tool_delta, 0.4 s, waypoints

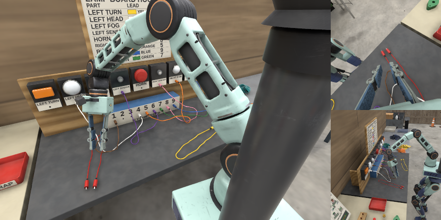R -262 437 476, -6 89 -45, -99 0 12, 28. Base. Camera 558, -1 52 86, 100 1 0

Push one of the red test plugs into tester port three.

R529501572516499467500 B500500500
